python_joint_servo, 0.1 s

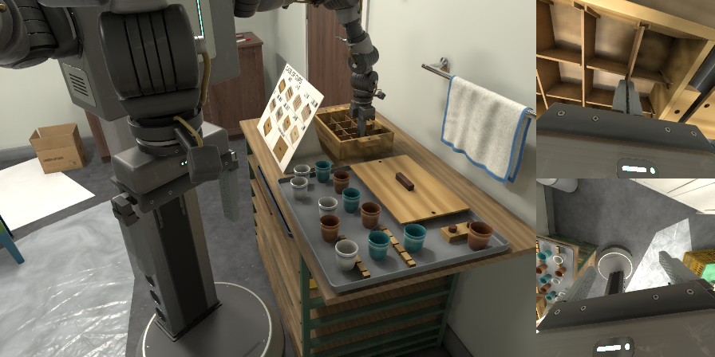R joints 113 34 -107 97 -84 18 151, 544 -275 431, 0 0 -100, 0 -100 0, 110. L joints 54 85 -133 76 -12 11 -30, 149 725 59, 0 0 -100, 86 -52 0, 2. Torso joints 883. Base. Camera 863 -449 718, -62 58 -53, 71 70 -7
right.servo_j([1.967, 0.594, -1.873, 1.691, -1.460, 0.315, 2.636])
right.gripper.move(0.110)
left.servo_j([0.942, 1.492, -2.314, 1.324, -0.205, 0.196, -0.529])
left.gripper.move(0.002)
torso.move(0.883)
base.move(0.000, 0.000, 0.000)

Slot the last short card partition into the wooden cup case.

right.servo_j([1.969, 0.594, -1.872, 1.692, -1.461, 0.317, 2.636])
left.servo_j([0.804, 1.487, -2.173, 1.313, -0.206, 0.194, -0.535])
left.gripper.move(0.000)
torso.move(0.882)
